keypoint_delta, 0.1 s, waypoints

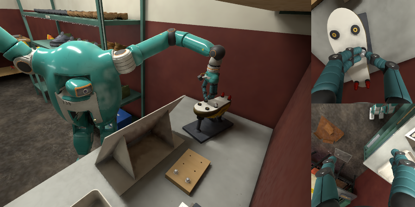R -673 132 438, 0 100 0, 100 0 7, 126, tips 0 -75 146, 12 74 147, -12 74 147. L 296 394 757, 0 100 0, -32 0 95, 8, tips 0 14 145, 12 -11 146, -12 -11 146. Base. Camera 600, 2 51 86, 100 -4 0

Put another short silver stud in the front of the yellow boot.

R500499501499500499499500499 L500502500504500492498500507t500493497i500505498m500505498 B500500500
